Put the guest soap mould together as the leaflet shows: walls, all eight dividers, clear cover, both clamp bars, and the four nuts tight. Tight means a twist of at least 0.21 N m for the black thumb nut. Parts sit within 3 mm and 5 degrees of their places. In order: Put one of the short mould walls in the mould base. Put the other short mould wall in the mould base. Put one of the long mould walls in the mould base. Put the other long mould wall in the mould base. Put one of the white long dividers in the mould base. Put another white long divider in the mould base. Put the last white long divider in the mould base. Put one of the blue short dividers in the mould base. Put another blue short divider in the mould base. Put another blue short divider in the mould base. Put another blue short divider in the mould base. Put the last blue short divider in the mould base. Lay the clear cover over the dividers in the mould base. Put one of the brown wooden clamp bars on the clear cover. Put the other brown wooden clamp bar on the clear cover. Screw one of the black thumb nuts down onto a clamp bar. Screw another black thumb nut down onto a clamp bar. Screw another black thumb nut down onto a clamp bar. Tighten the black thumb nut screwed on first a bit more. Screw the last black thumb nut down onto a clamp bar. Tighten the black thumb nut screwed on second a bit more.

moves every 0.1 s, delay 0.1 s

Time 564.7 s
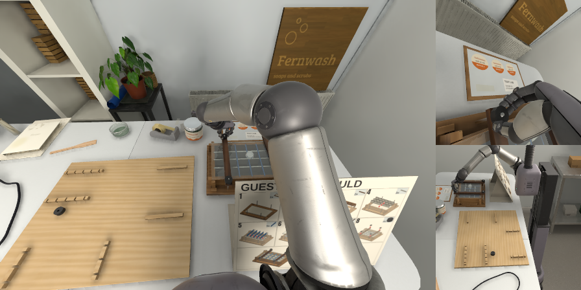C548 R508614365501600500576500565018t511523604i520554605m505553605r492535548e526532294 E494549

R499499499500541500500t507529488i498486495r499501499
R499499499499530500500
R500499499499518500500
hold
R500499499500503500500
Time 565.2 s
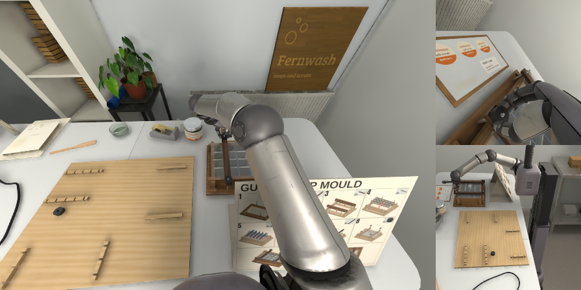C548 R507614365500600499599500511018t510523604i520554605m505554605r491536547e519544299 E494549

Rt509529488r500501500
hold
Rt507524491i498489496m500489495
R500499499500501500500t502510498i499495499m500496499r500499500
R500499499500500500500t499500500i500501500m500501500r500499500
R500499499500495500500t499498500i500502500m500502500
